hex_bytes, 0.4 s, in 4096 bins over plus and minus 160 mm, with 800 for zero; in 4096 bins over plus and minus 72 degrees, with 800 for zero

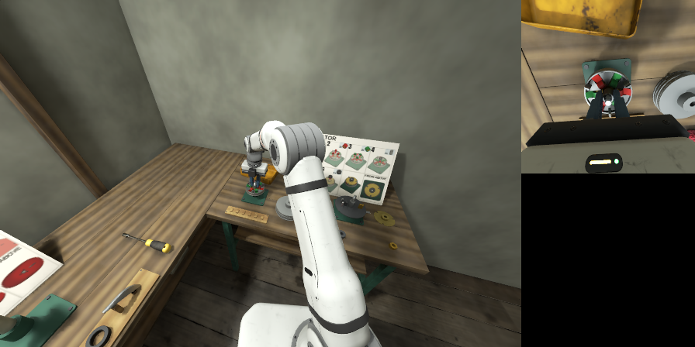R -27 579 629, 0 100 -1, 96 0 -28, 19. Base. Camera 662, 0 63 77, 100 0 0

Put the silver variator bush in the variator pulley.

7F680580B7FE7FC800B33800800800
